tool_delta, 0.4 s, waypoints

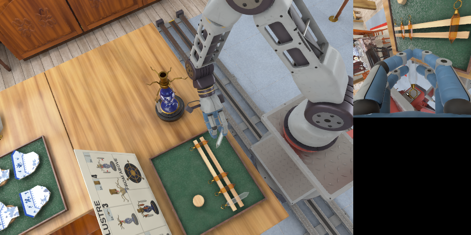R 79 898 379, 24 69 -68, -27 72 64, 0, tips 18 -5 147, 18 8 147, -18 15 147, -18 -14 147. Base. Camera 1037, -7 89 44, 100 8 0

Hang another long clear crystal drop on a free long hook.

R490517466508533574500t500503499i500494498m500493498r500507497 B500500500
